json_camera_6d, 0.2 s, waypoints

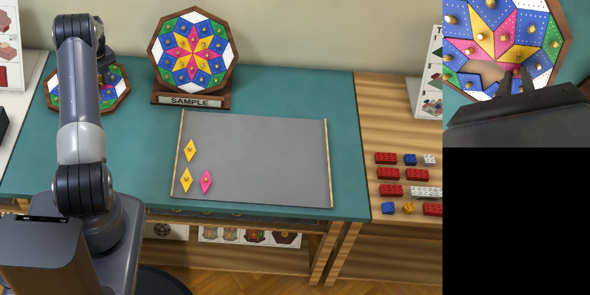R -392 -211 1744, -4 62 79, 75 -51 43, 22. Base. Camera 1296, 4 -61 -79
{"arm": {"position": [-0.392, -0.211, 1.744], "rotation": [-0.665, -0.602, 0.442, 0.746, -0.506, 0.433], "gripper": 0.022}, "base": [0.000, 0.000, 0.000]}

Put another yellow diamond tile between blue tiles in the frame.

{"arm": {"position": [-0.392, -0.218, 1.736], "rotation": [-0.666, -0.603, 0.440, 0.745, -0.507, 0.433], "gripper": 0.022}, "base": [0.000, 0.000, 0.000]}
